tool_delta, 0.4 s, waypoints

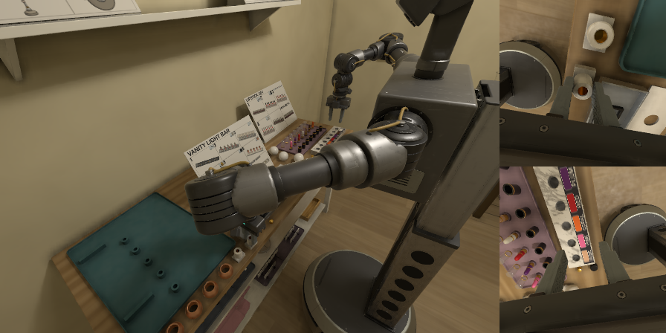R 430 540 1137, 0 100 0, 79 0 -61, 45. L -47 681 499, 0 100 0, -78 0 63, 26. Base. Camera 722, -4 59 81, 100 7 0

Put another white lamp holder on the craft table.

R500500500 L501500504500500500495 B500500500
